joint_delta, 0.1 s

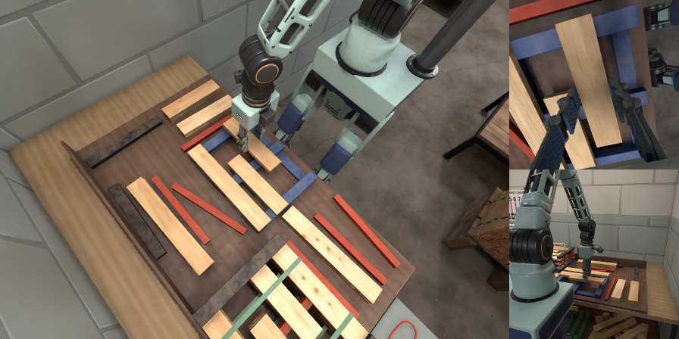R joints -7 26 -17 128 16 28 67, 396 -51 911, -1 0 -100, -100 0 1, 44. Torso joints 404. Base. Camera 686 197 1535, -34 -25 -91, -73 68 8

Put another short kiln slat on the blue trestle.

R503505503499503497496491 B500500500
